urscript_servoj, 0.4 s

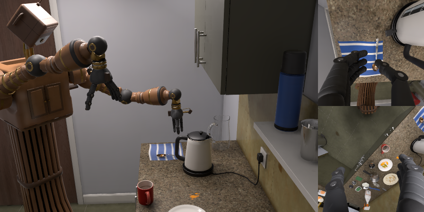R joints 111 -20 3 8 -112 -68, 680 2 556, 0 0 -100, 0 100 0, 126, tips 0 -75 145, 23 74 147, 0 74 147, -23 74 147. L joints 29 49 66 -136 97 -66, 552 631 163, 10 0 -100, 66 -74 7, 18, tips 0 19 145, 23 -17 147, 0 -17 147, -23 -17 147. Torso joints 877. Camera 1717 -712 986, -66 67 -35, 72 70 -3
servoj([1.9360, -0.3472, 0.0473, 0.1315, -1.9599, -1.1948]) # right
rq_move(0) # right
set_thumb([0.000, -0.075, 0.145]) # right
set_index([0.023, 0.074, 0.147]) # right
set_middle([0.000, 0.074, 0.147]) # right
set_ring([-0.023, 0.074, 0.147]) # right
servoj([0.5102, 0.8470, 1.1481, -2.3752, 1.6883, -1.1530]) # left
rq_move(218) # left
set_thumb([0.000, 0.019, 0.145]) # left
set_index([0.023, -0.017, 0.147]) # left
set_middle([0.000, -0.017, 0.147]) # left
set_ring([-0.023, -0.017, 0.147]) # left
set_torso([0.877])

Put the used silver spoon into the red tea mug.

servoj([0.5312, 0.7192, 1.0779, -2.5178, 1.6809, -1.1292]) # left
rq_move(219) # left
